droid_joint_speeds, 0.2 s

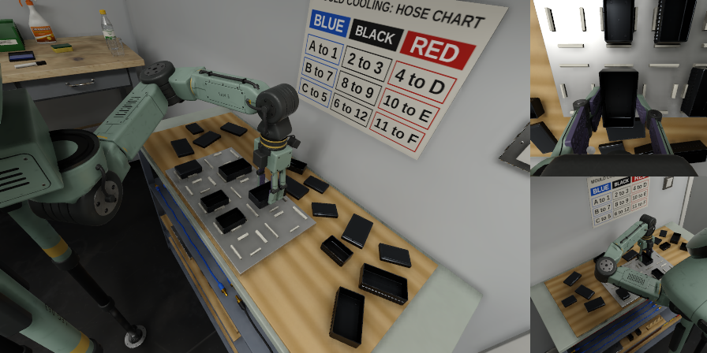R joints -45 103 75 119 -109 -96 104, 613 -116 931, 0 -1 -100, 0 100 -1, 52. Torso joints 613. Base. Camera 280 -469 1392, 51 57 -65, 78 -62 7

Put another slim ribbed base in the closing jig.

[0.00, -0.05, 0.06, 0.04, 0.07, 0.04, -0.06, 0.64, 0.000, 0.000, 0.000, 0.00]
